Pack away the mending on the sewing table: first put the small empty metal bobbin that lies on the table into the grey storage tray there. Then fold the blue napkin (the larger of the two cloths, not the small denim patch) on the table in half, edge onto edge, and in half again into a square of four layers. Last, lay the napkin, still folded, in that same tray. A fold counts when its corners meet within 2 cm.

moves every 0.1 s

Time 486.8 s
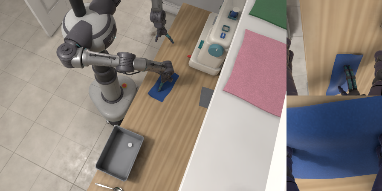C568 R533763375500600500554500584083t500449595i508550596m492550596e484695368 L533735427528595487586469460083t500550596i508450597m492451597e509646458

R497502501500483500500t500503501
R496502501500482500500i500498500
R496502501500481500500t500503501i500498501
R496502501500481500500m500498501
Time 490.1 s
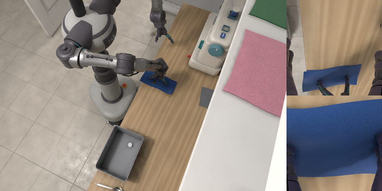C568 R525763378500600500409500542083t500450596i508549597m492549597e484687361 L533735427528595487586469460083t500550596i508450597m492451597e508646458

R500497500499500499500t500505501i500497501m500497501
R498495501499499497500t500509502i500494502m500493502
R493494505498499495500t500513503i500490503m500490502
R488493508497500493500t500509502i500493502m500493502
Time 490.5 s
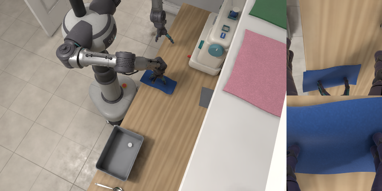C568 R524761379504600498409505542073t500458598i508543598m492543599e484682362 L533735427528595487586469460083t500550596i508450597m492451597e508646458

R483495511496500492500t500496497i500502498m500503498
R480497513496500491500t500495497i500501498m500502498e498476518
R478497513496500491500t500497497e497478524
R477498513496500492500t500502499i500498499m500498499e496482524
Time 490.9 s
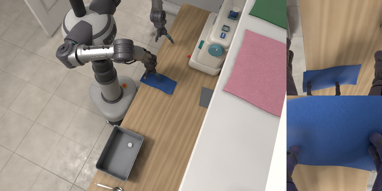C568 R516760384518598492411519541073t500458596i508542597m492542597e483671370 L533735427528595487586469460083t500550596i508450597m492451597e508646458

R477499513495500492500t500504499i500497499m500497499e497490515
R479500513496500491500t500504500i500496500m500496500e499497505
R484504510495500489500t500503500i500496500m500496500e502507501
R490509507494501487500t500503501e504516499
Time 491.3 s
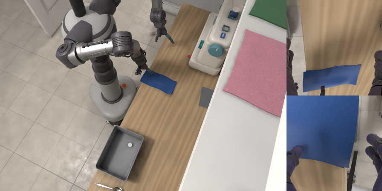C568 R507760389531594485414534538064t500462596i508538597m492538597e482670374 L533735427528595487586469460083t500550596i508450597m492451597e508646458

R496512504494501486500t500498500i500499500m500500499e505523499
R502514501495500486500t500501500i500498500m500498500e505528496
R508511497496500490500i500499500m500499500e503522492
R513505494t500505500i500495500m500495500e502515488
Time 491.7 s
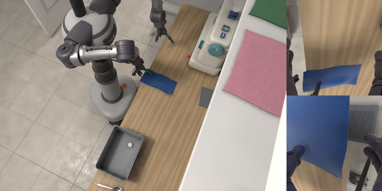C568 R508765389547585478422552536062t500463596i508536597m492536597e484680372 L533735427528595487586469460083t500550596i508450597m492451597e508646458

R511499494t500501500i500498500m500498500e500505487
R505496497t500503500i500496500m500495500e500502491
R500492500t500503500i500495500m500495500e499497491
R499490501t500504500m500495500e499494491
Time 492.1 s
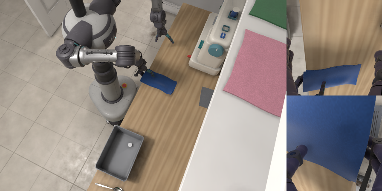C568 R511764388548585477423553535054t500466596i508532597m492532597e484681367 L533735427528595487586469460083t500550596i508450597m492451597e508646458

R498491501i500495500m500495500e499495492
R498491501t500503500i500496500m500496500e499495493
R498494501
Rt500503500
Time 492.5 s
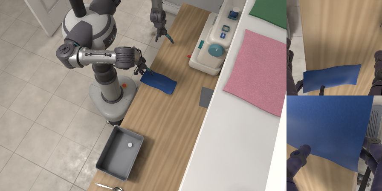C568 R510760388548585478423553535046t500469596i508527597m492527597e484680365 L533735427528595487586469460083t500550596i508450597m492451597e508646458

Rt500503500
Rt500503500i500499500m500498500
Rt500504500i500497500m500497500
R500499500t500502500i500498500m500498500e500503495
Rt500507499i500494499m500495499e500504495
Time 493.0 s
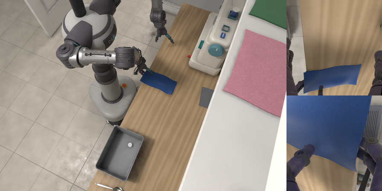C568 R510760388548585477423553535039t500474596i508525597m492525597e484680364 L533735427528595487586469460083t500550596i508450597m492451597e508646458

Rt500502500i500499500m500499500
Rt500504500i500497500m500497500
Rt500501500i500499500m500500501
Rt500502500m500499500
R500500500t500506498i500495499m500495499e500505496
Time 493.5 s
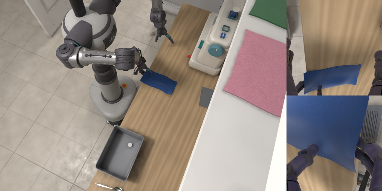C568 R510760388548585478423553535032t500478596i508522597m492522597e484680364 L533735427528595487586469460083t500550596i508450597m492451597e508646458

Rt500502500i500498500m500497500
R501501499i500499500m500499500
R501501499t500504500i500497500m500497500
R500501500t500502500i500498500m500498500
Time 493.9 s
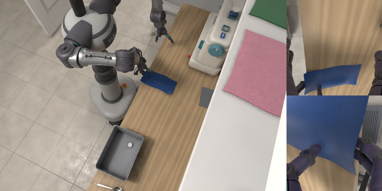C568 R511760388548585478423553535027t500481596i508519596m492519597e484682362 L533735427528595487586469460083t500550596i508450597m492451597e509646458

R500501500t500504500i500496500m500495500
Rt500501500i500499500m500499500
Rt500506498i500496499m500496499
Rt500501500i500499500m500499500
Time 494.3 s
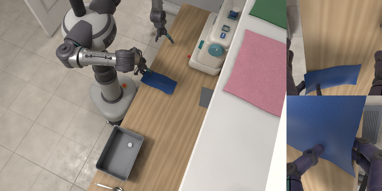C568 R511761388548585478423553535021t500484596i508517596m492516597e484682362 L533735427528595487586469460083t500550596i508450597m492451597e509646458

R500500500t500501500m500499500
Rt500504499i500497499m500496499
Rt500499501i500499501m500499501
Rt500501500i500499500m500499500
Rt500498501i500502501m500501501
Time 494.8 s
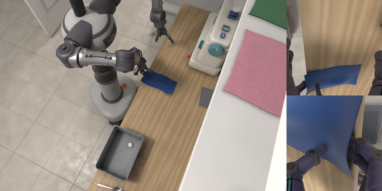C568 R511761388548585478423553535016t500487595i508514596m492514597e484682362 L533735427528595487586469460083t500550596i508450597m492451597e509646458

Rt500502500i500498500m500497500
Rt500503500i500496500m500496500
Rm500495500
Rt500504500i500496500m500495500
Ri500496500m500495500
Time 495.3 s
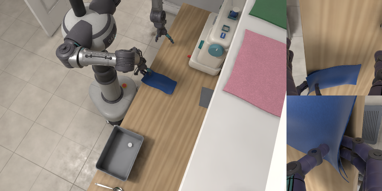C568 R511761388548585478423553535009t500490595i508511596m492509597e484682362 L533735427528595487586469460083t500550596i508450597m492451597e509646458

Rt500503501i500496500m500495500
Rt500504501i500496500m500495500
Ri500496500m500495500
Rt500505500i500496500m500495500
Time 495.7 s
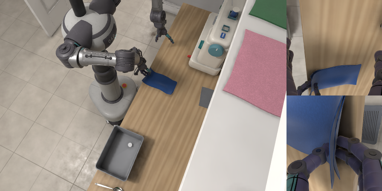C568 R511761388548585478423553535001t500493596i508507597m492505597e484682362 L533735427528595487586469460083t500550596i508450597m492451597e509646458

Rt500506500i500495500m500494500
Rt500507499i500495500m500493499
Ri500493500
Rt500503498i500492499
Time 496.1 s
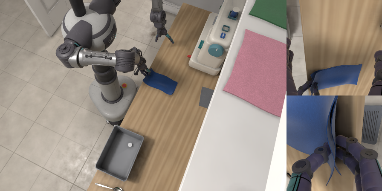C568 R511761388548585478423553535000t500494598i508507598m492504599e484682362 L533735427528595487586469460083t500550596i508450597m492451597e509646458

Rt500505498i500492498m500495498
Rt500511495i500492496m500491496
Rt500516492i500490494m500489494
Rt500518491i500488493m500486493
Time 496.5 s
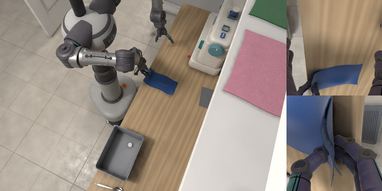C568 R511761388548585478423553535000t500493598i508505599m492503599e484682362 L533735427528595487586469460083t500550596i508450597m492451597e509646458

Rt500518491
R499498501
R497492501501500502500
R496486502502500504500
R495483502503500506500
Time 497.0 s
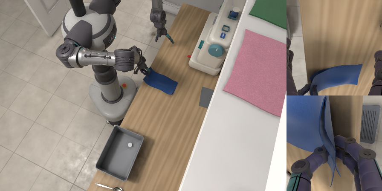C568 R510758389545587479421550536000t500494598i508505598m492503599e483679362 L533735427528595487586469460083t500550596i508450597m492451597e509646458

R494482502503500506500
R495484503503499505500
R496488502
R498494501501500502500
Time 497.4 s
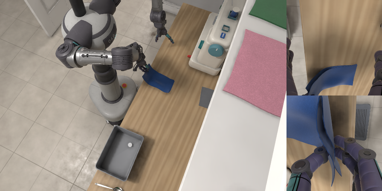C568 R507751390539590483418543537000t500494598i508505598m492503599e482672359 L533735427528595487586469460083t500550596i508450597m492451597e509646458

hold
hold
hold
R504498497501500503500
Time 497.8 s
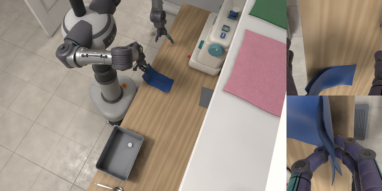C568 R507751390538591483417542538000t500494598i508505598m492503599e482672359 L533735427528595487586469460083t500550596i508450597m492451597e509646458

R509496495502501506500e498500492
R515493492504501510500e496499486
R519491490506500513500e496502485
R522492488507500515500
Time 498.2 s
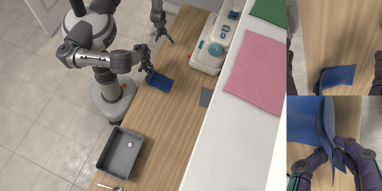C568 R513748386524596488413527540000t500494598i508505598m492503599e481672354 L533735427528595487586469460083t500550596i508450597m492451597e508646458

R523494488507500515500
R524499487506500511500
R525504486504500506500
R525509486501500503500
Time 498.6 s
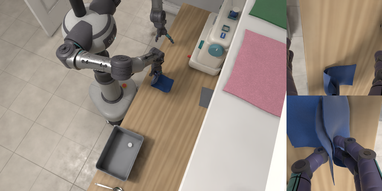C568 R524748381508600497410509543000t500494598i508505598m492503599e481679352 L533735427528595487586469460083t500550596i508450597m492451597e508646458

R523513488500499501500
R517516491
R512516494500500500500
R509515496
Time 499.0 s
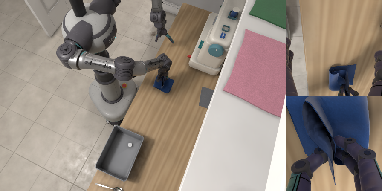C568 R531754377507600497410507542000t500494598i508505598m492503599e483688357 L533735427528595487586469460083t500550596i508450597m492451597e508646458

R507514497t500517491i500488494m500487493
R505508498t500513494i500491496m500491495
R503502499t500508496i500494497m500495497
R502500499499500499500t500500498i500500498m500503498
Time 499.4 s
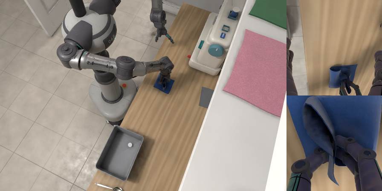C568 R534758376507600497410507542000t500493598i508505598m492503598e483693360 L533735427528595487586469460083t500550596i508450597m492451597e508646458

R502501499499500498500t500503498i500497498m500500498
R502500499t500500498i500501499m500502498
R502500498499500499500t500501498i500500499
R504500498499500498500t500498498i500504499m500505499
